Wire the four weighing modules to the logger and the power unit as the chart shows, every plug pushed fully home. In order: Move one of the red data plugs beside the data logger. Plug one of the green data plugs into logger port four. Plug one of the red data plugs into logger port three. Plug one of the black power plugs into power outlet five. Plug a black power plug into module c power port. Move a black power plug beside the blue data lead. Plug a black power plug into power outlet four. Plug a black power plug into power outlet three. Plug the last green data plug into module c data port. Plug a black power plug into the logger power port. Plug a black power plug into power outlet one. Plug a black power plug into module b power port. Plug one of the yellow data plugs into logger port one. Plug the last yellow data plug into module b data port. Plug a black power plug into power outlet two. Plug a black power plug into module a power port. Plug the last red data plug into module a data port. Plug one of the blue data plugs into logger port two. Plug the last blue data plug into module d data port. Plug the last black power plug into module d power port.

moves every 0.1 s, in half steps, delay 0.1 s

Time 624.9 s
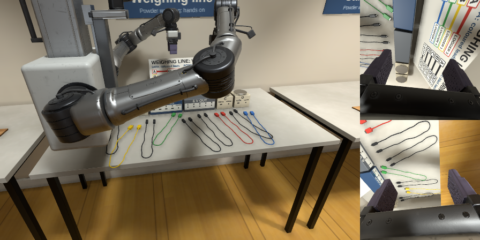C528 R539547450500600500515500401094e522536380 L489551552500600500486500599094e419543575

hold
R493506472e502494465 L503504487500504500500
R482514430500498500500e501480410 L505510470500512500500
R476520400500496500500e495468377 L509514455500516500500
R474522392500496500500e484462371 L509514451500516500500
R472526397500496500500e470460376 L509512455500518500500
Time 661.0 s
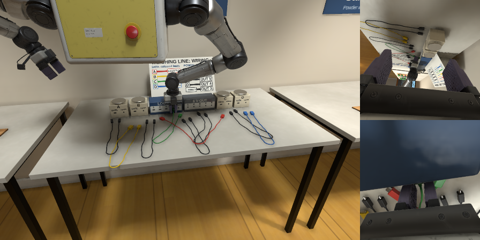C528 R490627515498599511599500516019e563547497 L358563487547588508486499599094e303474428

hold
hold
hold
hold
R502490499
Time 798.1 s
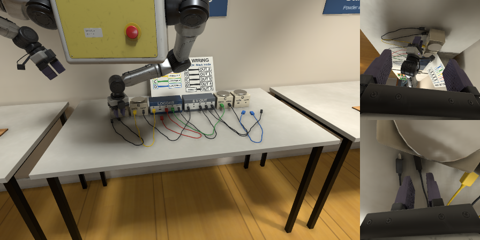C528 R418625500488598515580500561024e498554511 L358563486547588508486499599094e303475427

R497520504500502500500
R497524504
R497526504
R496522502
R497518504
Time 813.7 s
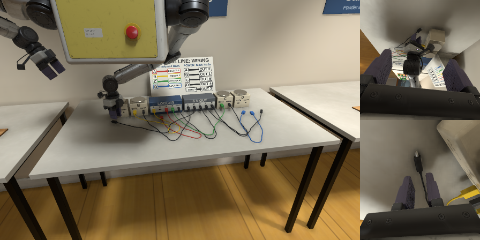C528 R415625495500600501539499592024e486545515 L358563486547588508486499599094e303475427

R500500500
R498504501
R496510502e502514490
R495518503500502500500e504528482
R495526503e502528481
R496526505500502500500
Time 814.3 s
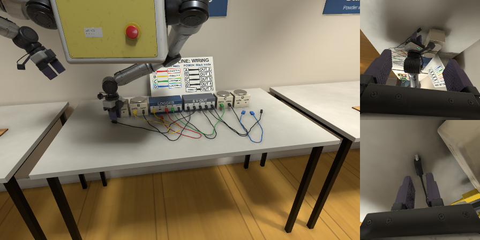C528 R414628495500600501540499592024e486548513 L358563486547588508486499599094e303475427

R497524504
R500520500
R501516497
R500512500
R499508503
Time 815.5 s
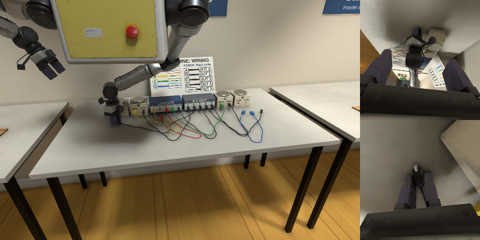C528 R413634496500600501541499591014e485552510 L358563486547588508486499599094e303475427

hold
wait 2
R500498500
R500496500
R500492500
R500490500
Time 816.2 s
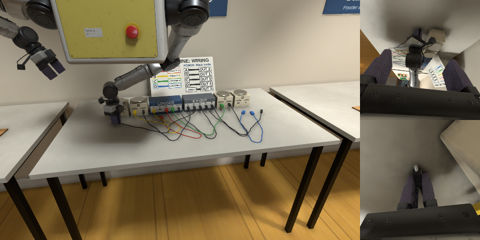C528 R413633496500600501541499591012e485552510 L358563486547588508486499599094e303475427

R500488500
R502486499500502500500
R504482498500512500500
R504482498500524500500
R505484497500530500500
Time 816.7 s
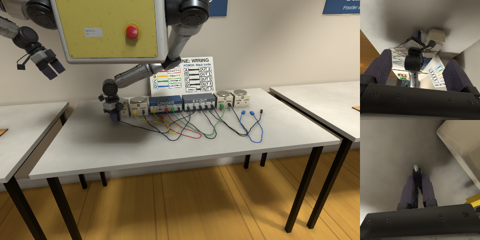C528 R414629495500600501546499589012e486551511 L358563486547588508486499599094e303475427

R506486495500532500500
R509488495500532500500e513502503
R511490495500532500500
R515492495500534500500
R517494494500534500500
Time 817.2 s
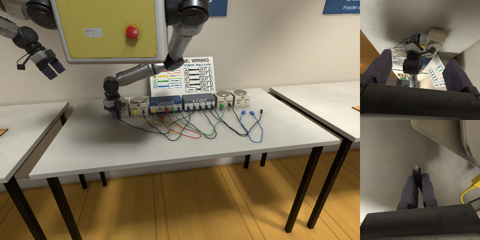C528 R416626494500600501570499571012e490552511 L358563487547588508486499599094e303475427

R518498495499532498500
R517500498500532500500
R517502503500534500500
R516504505500534500500
R512504510500532500500e516508496
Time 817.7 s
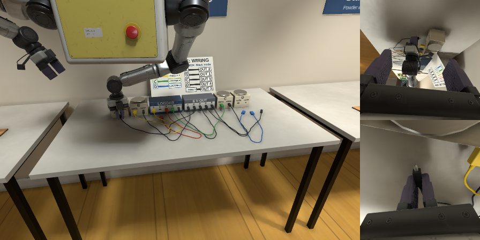C528 R421626493501600500589499547012e496555510 L358563486547588508486499599094e303475427

R509504513500532500500e514506497
R506504517500532500500e512506496
R504504516500530500500
R501502515500522500500
R498502514500512500500
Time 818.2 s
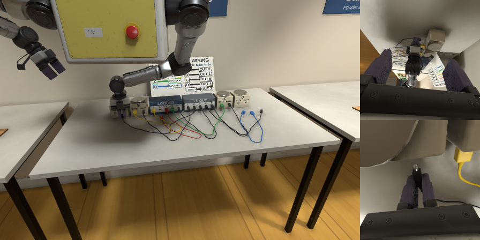C528 R423627497501600500598499520012e499558509 L358563486547588508486499599094e303475427

R497502513500506500500
R497502513
R498502510
R498502510
R499500507
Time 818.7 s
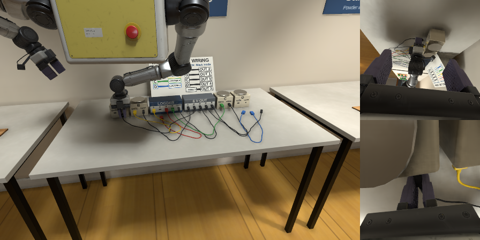C528 R422627500501600500599499516012e499558508 L358563486547588508486499599094e303475427

R499500507
R498500505
R498500505
hold
hold
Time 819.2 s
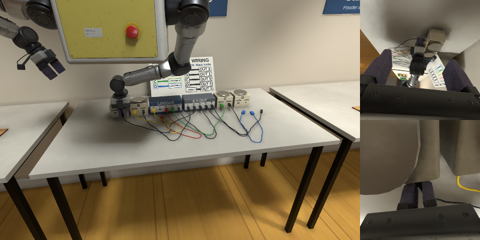C528 R422627502501600500599499516012e499558509 L358563486547588508486499599094e303475427

hold
R498500505
R497500508
R497500508
R499500507
R499500507
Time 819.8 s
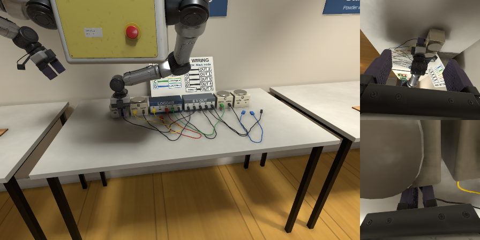C528 R421627503501600500599499516012e499557509 L358563486547588508486499599094e303475427

R498502510
R498500510
R498500510
R498502510
hold
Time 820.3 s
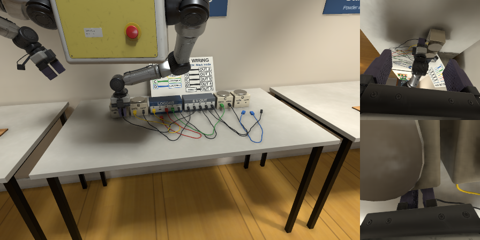C528 R421627504501600500599499516012e498557509 L358563486547588508486499599094e303475427

hold
R499500512
R498500514
R497500517503500501500
R497500520
R496500522
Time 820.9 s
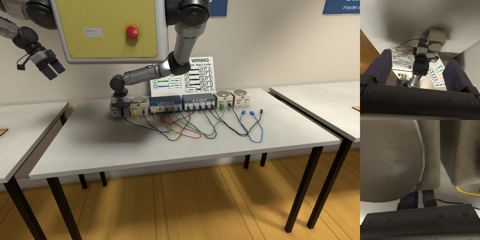C528 R421627504501600500599499516012e498557509 L358563486547588507486499599094e303475427

R497500524
R496500522
R495500525504500500500
hold
hold
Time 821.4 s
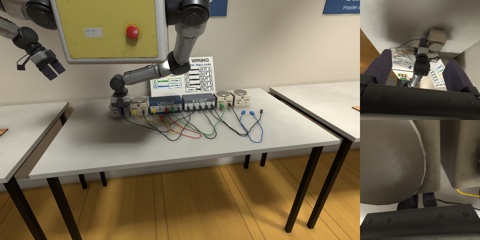C528 R421627505501600500599499516012e498556509 L358563486547588507486499599094e303475427

R497500521
R497500517503500501500
R497500513
R499502507501500502500
R499502503
R501502497500500500500
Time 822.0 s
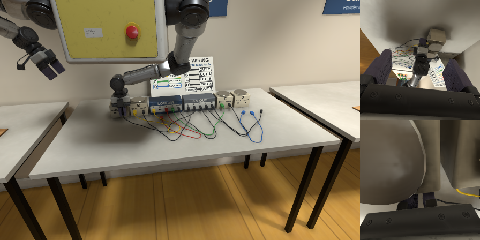C528 R421627505501600500599499516012e498557509 L358563486547588507486499599094e303475427

hold
hold
hold
R501502497498500501515
R501502497498500501510
hold
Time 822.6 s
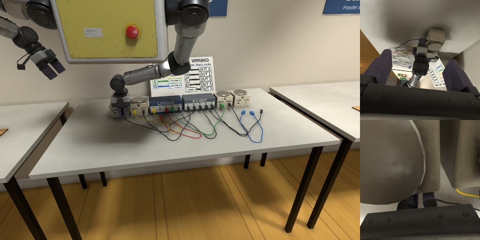C528 R421627505500600500599500516012e499557509 L358563487547588508486499599094e303475427

hold
hold
hold
hold
hold
R499490498e497490508
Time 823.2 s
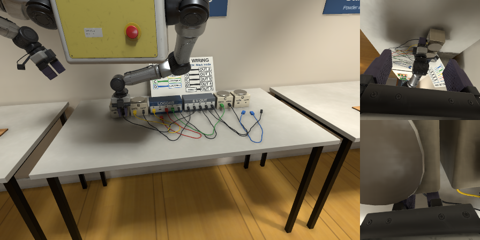C528 R421627505500600500599500516022e499557509 L358563486547588508486499599094e303475427

R500478496
R502462495
R512454494
R538458496
R565472500499498498504
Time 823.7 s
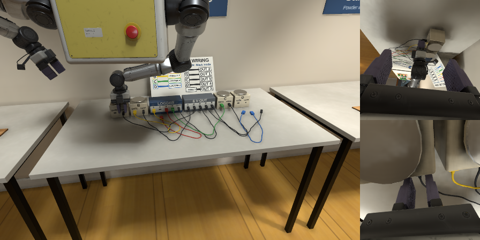C528 R422620504500600500599500516022e501554512 L358563486547588508486499599094e303475427

R585486504499496498500
R590496506500496500500e586482510
R590498506500496500500
R591498507500496500500
R593500506500496500500
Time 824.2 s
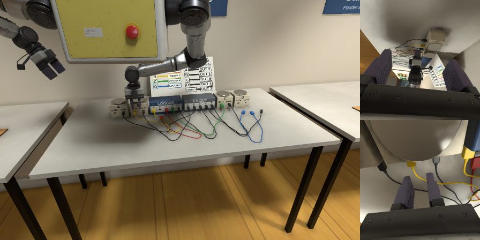C528 R443616505500600500598500519026e521550515 L358563486547588508486499599094e303475427

R595502506500496500500
R594504504e586474488
R588506505499496498500
R567516504
R545528500500498500500
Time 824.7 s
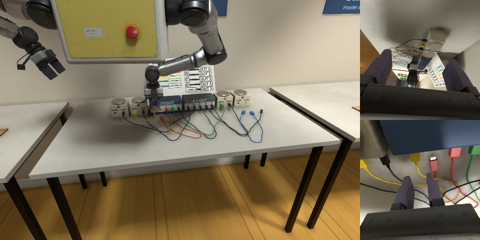C528 R467617506500600500597500522026e544545511 L358563486547588508486499599094e303475427

R521530498
R506524499
R500514500
hold
hold
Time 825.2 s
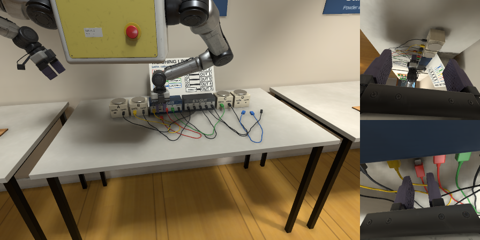C528 R473623506500600500597500523026e549546508 L358563487547588508486499599094e303475427

hold
R498504501
R498512501
R500520500
R500526500500498500500
R500530500
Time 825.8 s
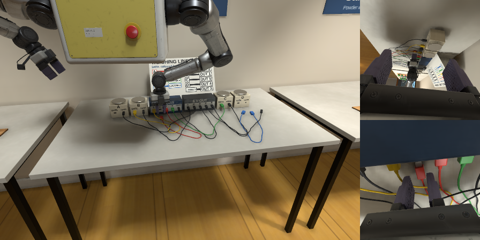C528 R473625506500600500597500523026e548547508 L358563486547588508486499599094e303475427

R499532498
R500528496
R504524494e495508498
R504516491
R503510489
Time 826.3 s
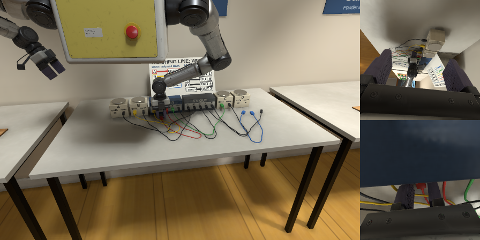C528 R473633506500600500597500524026e547551506 L358563486547588508486499599094e303475427

R503506489
R503504492
hold
hold
hold
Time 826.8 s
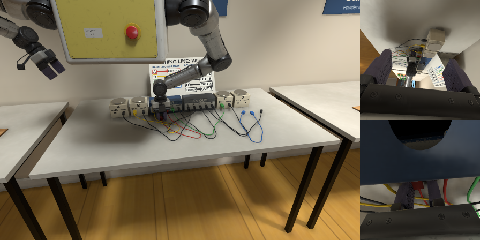C528 R474634504500600500597500524026e547551505 L358563486547588508486499599094e303475427

R500500500500500500474
hold
hold
hold
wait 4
R500492500
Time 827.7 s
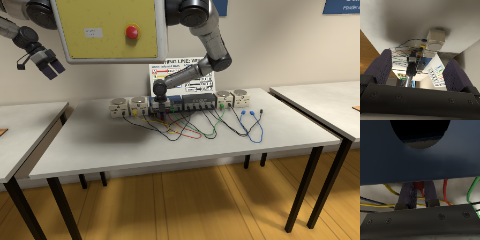C528 R474634504500600500597500524017e547551505 L358563486547588508486499599094e303475427

R498482501
R497470504
R496460506
R496446506
R496434506500502500500e509468518
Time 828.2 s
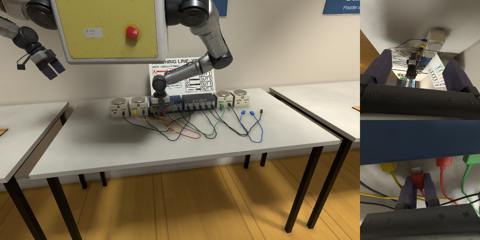C528 R474627504500600500597500524017e548549507 L358563486547588508486499599094e303475427

R496428502e507464519
R492428497499502498500e503470519
R473436491e483482520
R452448486500502500500e463494524
R436468481e444508522
